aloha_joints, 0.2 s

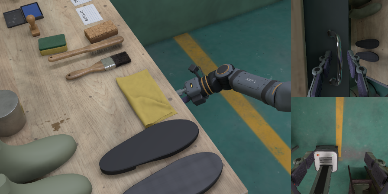R joints 51 0 56 0 -107 0, 641 -216 1015, 0 0 -100, 0 -100 0, 106. L joints 13 13 53 -56 -52 20, 526 512 799, 35 80 -50, 0 -53 -85, 36. Torso joints 822. Camera -185 854 1694, 63 -24 -74, -41 -91 -6
[0.223, 0.222, 0.927, -0.977, -0.907, 0.342, 0.34, 0.890, 0.000, 0.975, 0.000, -1.864, 0.000, 1.00, 0.822]

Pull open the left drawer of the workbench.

[0.225, 0.219, 0.924, -0.980, -0.907, 0.343, 0.06, 0.891, 0.000, 0.974, 0.000, -1.864, 0.000, 1.00, 0.822]
